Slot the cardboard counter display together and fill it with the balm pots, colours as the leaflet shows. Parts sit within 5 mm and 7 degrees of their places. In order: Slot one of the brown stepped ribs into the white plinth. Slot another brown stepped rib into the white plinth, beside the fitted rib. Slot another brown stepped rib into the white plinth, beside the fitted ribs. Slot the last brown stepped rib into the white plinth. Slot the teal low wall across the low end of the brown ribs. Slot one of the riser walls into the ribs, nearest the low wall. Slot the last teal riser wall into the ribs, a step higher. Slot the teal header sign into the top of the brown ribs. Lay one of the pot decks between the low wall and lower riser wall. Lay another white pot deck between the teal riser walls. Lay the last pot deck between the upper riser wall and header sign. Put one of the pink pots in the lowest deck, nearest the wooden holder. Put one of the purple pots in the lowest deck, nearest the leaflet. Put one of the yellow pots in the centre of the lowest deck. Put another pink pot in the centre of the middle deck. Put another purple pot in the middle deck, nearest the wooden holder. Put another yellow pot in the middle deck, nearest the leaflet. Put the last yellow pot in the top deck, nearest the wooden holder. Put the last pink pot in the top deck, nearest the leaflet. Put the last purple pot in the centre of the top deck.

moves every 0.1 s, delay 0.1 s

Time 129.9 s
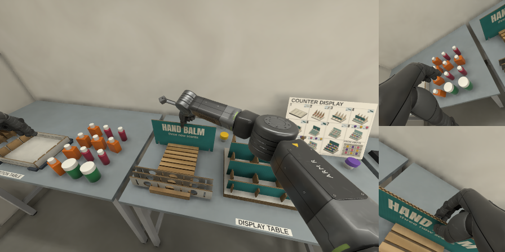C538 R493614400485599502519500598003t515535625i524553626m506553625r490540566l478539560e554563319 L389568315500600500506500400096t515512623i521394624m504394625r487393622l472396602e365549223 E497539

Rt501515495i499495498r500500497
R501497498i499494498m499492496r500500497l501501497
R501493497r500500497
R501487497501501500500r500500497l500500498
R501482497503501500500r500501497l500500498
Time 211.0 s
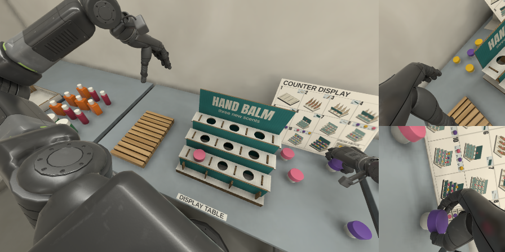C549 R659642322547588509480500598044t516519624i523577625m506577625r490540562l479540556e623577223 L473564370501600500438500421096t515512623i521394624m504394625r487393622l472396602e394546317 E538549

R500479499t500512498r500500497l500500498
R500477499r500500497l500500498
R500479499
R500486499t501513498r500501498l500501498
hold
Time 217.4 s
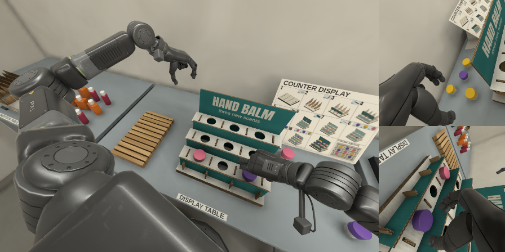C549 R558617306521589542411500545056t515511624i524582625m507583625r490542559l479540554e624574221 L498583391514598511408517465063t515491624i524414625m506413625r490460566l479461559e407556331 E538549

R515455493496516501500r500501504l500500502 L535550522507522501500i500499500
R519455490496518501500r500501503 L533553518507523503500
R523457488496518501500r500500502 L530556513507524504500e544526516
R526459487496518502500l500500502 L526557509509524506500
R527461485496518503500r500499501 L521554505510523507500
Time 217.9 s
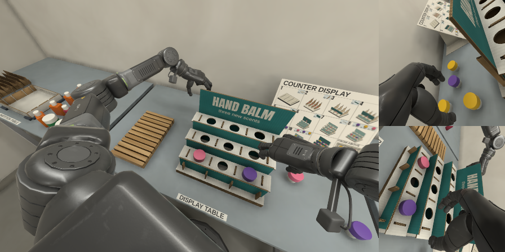C549 R567595302529591529427502568057t515511624i524582625m507583625r490541565l478540557e627562220 L515611401515598515401515505066t515494624i524413625m506412625r490460566l479461560e428571342 E538549

R528463482496518503500 L515549500511521507500
R528467481497517503500l501500501 L509539497510517506500
R527471482497516502500 L504528496508513505500
R524476483497514502500 L501518496506509503500
R520481486498511502500l500499501
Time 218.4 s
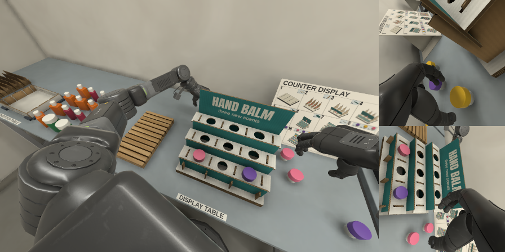C549 R581579293531594514451503587057t515511624i524582625m507583625r490540566l479540559e629552210 L520632402511596526407501536066t515494624i524413625m506412625r490460566l479461560e442580344 E538549

R515487490499508502500
hold
L500498500
hold
hold
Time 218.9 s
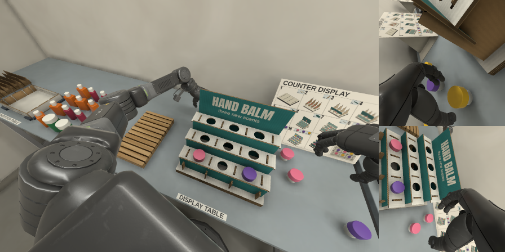C549 R586575290529595510459503591057t515511624i524582625m507583625r490540566l479539560e630550205 L520633402512595527408500538066t515494624i524413625m506412625r490460566l479461560e442581344 E538549

hold
R500499498
R500499497
hold
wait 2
L500506499500500501500
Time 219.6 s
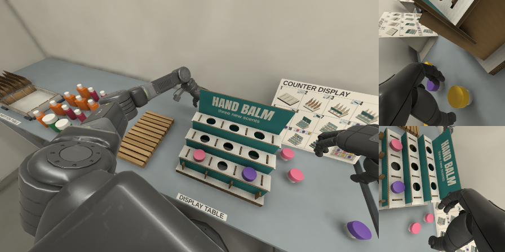C549 R586575289530595510459503591057t515511624i524582625m507583625r490540566l479539560e630550205 L520633402512595527408501538066t515494624i524413625m506412625r490460566l479461560e442581344 E538549

L499514499
L500517498
L500515499t500497500i500503500m500503500
L500513499i500501500m500501500
L499510499t500492500i500503500m500503500r500499499l500500499
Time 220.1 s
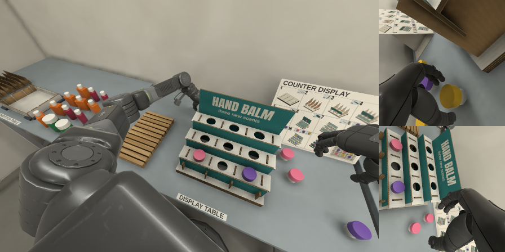C549 R586575289530595510459503591057t515511624i524582625m507583625r490540566l479539560e630550205 L520640402511596527408500538063t515492624i524414625m506414625r490460566l479461560e444583343 E538549

L500506498t500499500i500501500m501501500r500499500l500501500
Lt500495500i500504500m500504500
Lt500502500i500501500m500502500r500500501l500500501
Lt500498500i500502500m500502500
Lt500494500i500507500m500507500
Lt500489500i500512500m500512500
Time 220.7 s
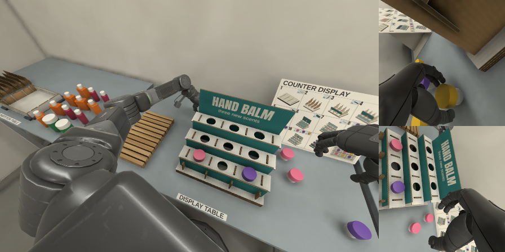C549 R586575289530595510459503591057t515511624i524582625m507583625r490540566l479539560e630550205 L520643402511596527408500538055t515488624i524418625m506417625r490460566l479461560e445584343 E538549

Lt500489500i500512500m500512500
Lt500497499i500501499m500500499r500500499l500500499
Lt501490498i499501499m500500498r500500497l500500497
L499498499t501486497i499503499m500502498l501500497
L500493499t501488498m500505499r500500497
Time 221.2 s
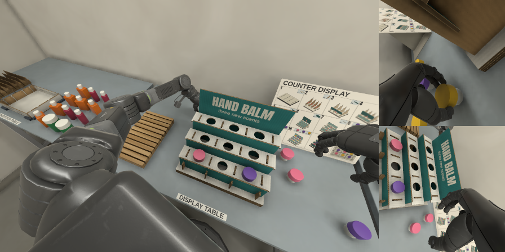C549 R586575290530595510459503591057t515511624i524582625m507583625r490540566l479539560e630550205 L520643402511596527408500538044t515482624i524423625m506423625r490460564l478461558e445584343 E538549

L500487499t500488498i499508499m500507499r500500497l501499497
L500482499e495490503
L499479499r500500497l500500498
L500477499r500500497l500500498
L500479499
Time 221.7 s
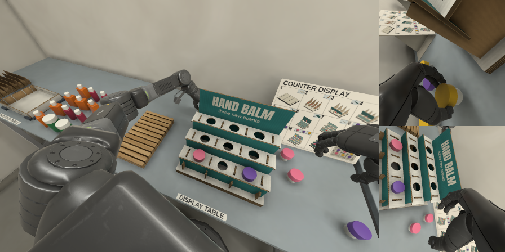C549 R586575289530595510459503591057t515511624i524582625m507583625r490540566l479539560e630550205 L520636402511596527408500538043t515481624i523423625m506423625r490460560l479460554e443581344 E538549

L500486499r500499497l500499498
L500494499
hold
Lr499499499l500499499
hold
L500489499
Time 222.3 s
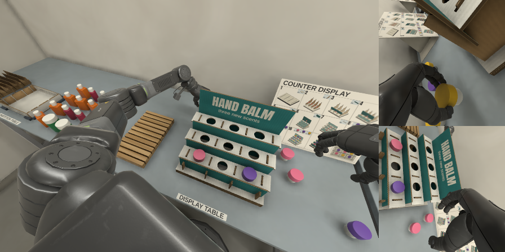C549 R586575289530595510459503591057t515511624i524582625m507583625r490540566l479539560e630550205 L520631402511596527408500538043t515481624i523423625m506424625r490458557l478459552e442579344 E538549

L501473499500500501500r500499499
L503455498500500502500
L505444497500501502500
L508436495500502503500
L511432493499502503500e513471510
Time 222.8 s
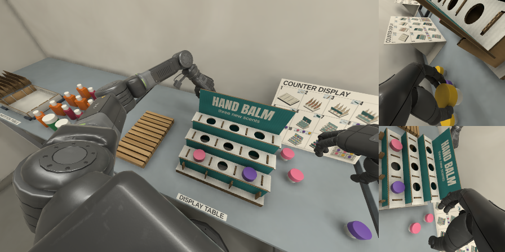C549 R586575289530595510459503591057t515511624i524582625m507583625r490540566l479539560e630550205 L521616401509596527408498539043t515481624i523423625m506424625r490457556l478458551e442574346 E538549

L515432490499502503500e517469510
L517432487499502503500
L519436481499503503500
L521438474499504503500
L521443465499504503500
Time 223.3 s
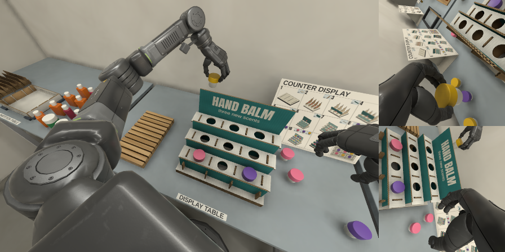C549 R586575289530595510459503591057t515511624i524582625m507583625r490540566l479539560e630549205 L529580395505597525410493543043t515481624i523423625m506424625r490457556l478458551e450559350 E538549

L521449456500504503500
L518461448500505502500e506484500
L514474440500506500500
L509488434500506499500
R499499499 L504502432499505499500
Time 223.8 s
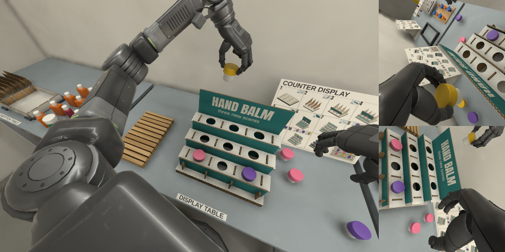C549 R586575289530595510459503591057t515511624i524582625m507583625r490540566l479539560e630550205 L538561373504597525414490550043t515481624i523423625m506424625r490457556l478458551e456550351 E538549

L499513432499505498500
L496523435499505497500
L493531439499504497500e479518497
Re500497500 L492537442499504497500e478518496
L491544447499504496500
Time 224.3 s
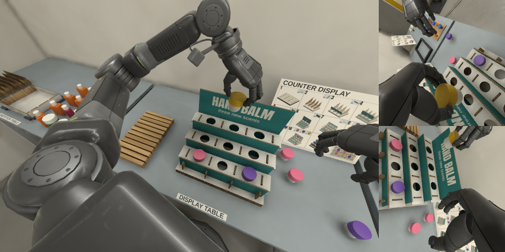C549 R586574290529595510459503591057t515511624i524582625m507583625r490540566l479539560e630549205 L538570338510596525418493557043t515481624i523423625m506424625r490457556l478458551e449556351 E538549

L490549452499504496500
L490555459499503496500
L491558466499503496500
L494559476499503497500
L496557486
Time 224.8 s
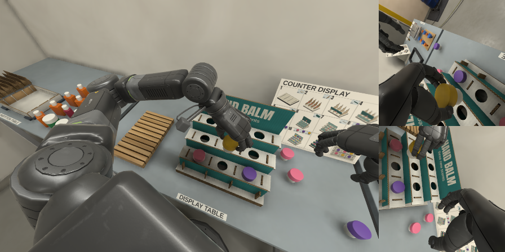C549 R586575290529595510459503591057t515511624i524582625m507583625r490540566l479539560e630549205 L534597317517596523422499562043t515481624i523423625m506424625r490457556l478458551e438569347 E538549

L499550495
L501540500
L501526502
L501512502
hold
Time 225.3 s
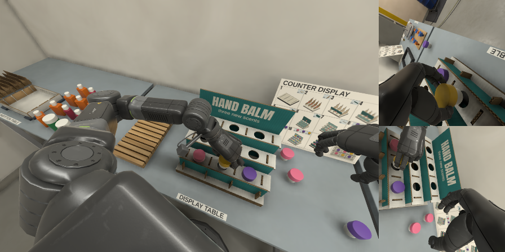C549 R586575290529595510459503591057t515511624i524582625m507583625r490540566l479539560e630549205 L534618315518596523422500563043t515481624i523423625m506424625r490457556l478458551e434579342 E538549

hold
hold
L499504501
L498510503
L498514503
L499515501
